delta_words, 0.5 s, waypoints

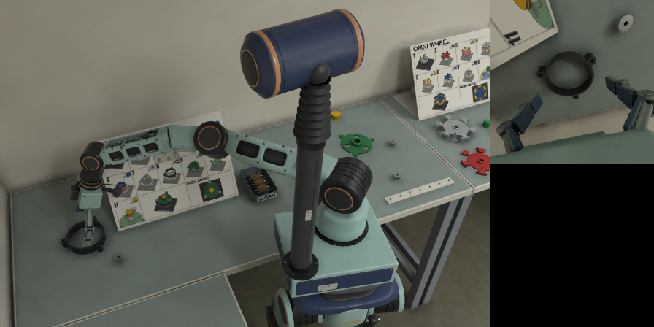R -535 1160 998, -32 94 -12, 36 1 -93, 138. Base. Camera 1224, -2 67 74, 100 2 0

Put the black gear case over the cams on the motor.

R left 5 down 46 away 3 tipnear 1 tipleft 2 B500500500
